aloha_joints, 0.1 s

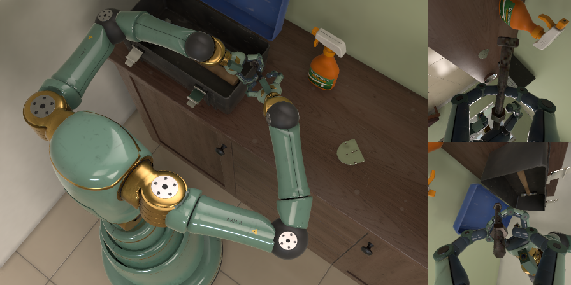R joints 75 76 -53 121 104 -49 -116, 417 -165 267, 52 68 -52, -85 48 -23, 27, tips 0 -19 84, 0 18 84. L joints 93 15 -76 100 -114 53 68, 434 -154 247, 38 -72 -58, 78 -9 62, 3, tips 0 9 84, 0 -5 84. Torso joints 333. Camera -65 -473 1337, 25 26 -93, 60 -80 -6
[1.620, 0.258, -1.330, 1.737, -1.984, 0.924, 1.183, 0.03, 0.000, 0.009, 0.084, 0.000, -0.005, 0.084, 1.311, 1.323, -0.921, 2.106, 1.813, -0.860, -2.028, 0.32, 0.000, -0.019, 0.084, 0.000, 0.018, 0.084, 0.333]

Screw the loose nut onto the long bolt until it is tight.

[1.621, 0.258, -1.330, 1.737, -1.984, 0.924, 1.183, 0.00, 0.000, -0.005, 0.073, 0.000, 0.016, 0.063, 1.287, 1.314, -0.889, 2.109, 1.796, -0.875, -2.452, 0.23, 0.000, -0.013, 0.084, 0.000, 0.013, 0.084, 0.333]
